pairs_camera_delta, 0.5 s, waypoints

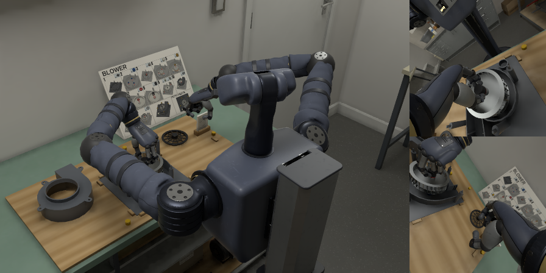R -24 -67 1621, -2 82 57, -95 -19 23, 18, tips 17 23 106, 17 70 108, 6 43 74, -10 40 66, -21 39 60. L -214 83 1520, -1 82 57, -81 -34 47, 21, tips 16 -29 124, 24 -64 125, 7 -65 125, -10 -42 56, -22 -42 51. Base. Camera 1050, 2 -82 -57

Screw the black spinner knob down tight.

R: position x=+0 y=+0 z=-1 rotation rx=+0.0 ry=-0.1 rz=+0.1 grip=+1 thumb thumb_x=+0 thumb_y=+0 thumb_z=+1 index index_x=+0 index_y=+0 index_z=+0 middle middle_x=+0 middle_y=+0 middle_z=+0 ring ring_x=+0 ring_y=+0 ring_z=-1 little little_x=+0 little_y=+0 little_z=+0 | L: position x=+0 y=-1 z=+0 rotation rx=-0.7 ry=+15.3 rz=+11.4 grip=-15 thumb thumb_x=+0 thumb_y=-9 thumb_z=-2 index index_x=-1 index_y=+4 index_z=-1 middle middle_x=+0 middle_y=+4 middle_z=-1 ring ring_x=+0 ring_y=+0 ring_z=+0 little little_x=+1 little_y=+1 little_z=+0 | base forward=+0 left=+0 turn_left=+0.0
